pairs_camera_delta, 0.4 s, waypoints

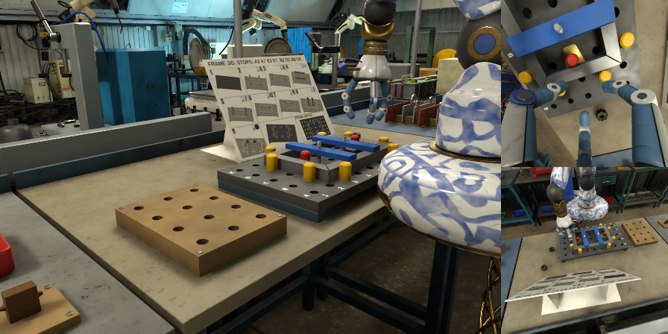R 296 -131 1005, -3 96 29, 8 -29 96, 62, tips 0 -39 147, 34 19 146, -33 20 147. Base. Camera 298, -2 -96 -29

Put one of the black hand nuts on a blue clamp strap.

position x=+38 y=-12 z=+42 rotation rx=+0.5 ry=-23.5 rz=-8.3 grip=+1 thumb thumb_x=+0 thumb_y=+0 thumb_z=+0 index index_x=+0 index_y=+0 index_z=+0 middle middle_x=+0 middle_y=+0 middle_z=+0 | base forward=+0 left=+0 turn_left=+0.0
